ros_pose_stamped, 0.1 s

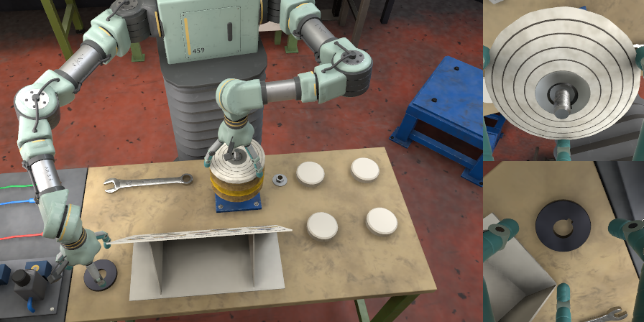R 589 -417 882, 0 0 -100, -92 -38 0, 106, tips 0 -61 147, 53 30 147, -53 30 147. L 397 8 986, 0 0 -100, 10 -100 0, 142, tips 0 84 144, 75 -43 144, -72 -42 145. Base. Camera 1101 -131 1936, -58 13 -80, 21 98 0
right_pose: {position: {x: 0.5893, y: -0.4168, z: 0.8819}, orientation: {x: -0.832, y: 0.555, z: 0.002, w: 0.001}}
right_gripper: {position: 0.1056}
right_thumb: {thumb_x: 0.0000, thumb_y: -0.0607, thumb_z: 0.1467}
right_index: {index_x: 0.0526, index_y: 0.0303, index_z: 0.1468}
right_middle: {middle_x: -0.0528, middle_y: 0.0304, middle_z: 0.1469}
left_pose: {position: {x: 0.3967, y: 0.0078, z: 0.9857}, orientation: {x: -0.999, y: -0.048, z: 0.001, w: 0.001}}
left_gripper: {position: 0.1421}
left_thumb: {thumb_x: 0.0000, thumb_y: 0.0842, thumb_z: 0.1443}
left_index: {index_x: 0.0745, index_y: -0.0426, index_z: 0.1439}
left_middle: {middle_x: -0.0724, middle_y: -0.0416, middle_z: 0.1448}
base: {forward: 0.0000, left: 0.0000, turn_left: 0.000}

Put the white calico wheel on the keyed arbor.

right_pose: {position: {x: 0.5893, y: -0.4169, z: 0.8820}, orientation: {x: -0.832, y: 0.555, z: 0.002, w: 0.001}}
right_gripper: {position: 0.1057}
right_thumb: {thumb_x: 0.0000, thumb_y: -0.0605, thumb_z: 0.1465}
right_index: {index_x: 0.0525, index_y: 0.0306, index_z: 0.1466}
right_middle: {middle_x: -0.0532, middle_y: 0.0300, middle_z: 0.1469}
left_pose: {position: {x: 0.3963, y: 0.0079, z: 0.9785}, orientation: {x: -0.999, y: -0.048, z: 0.001, w: 0.001}}
left_gripper: {position: 0.1380}
left_thumb: {thumb_x: 0.0010, thumb_y: 0.0557, thumb_z: 0.1502}
left_index: {index_x: 0.0326, index_y: -0.0174, index_z: 0.1509}
left_middle: {middle_x: -0.0353, middle_y: -0.0211, middle_z: 0.1511}
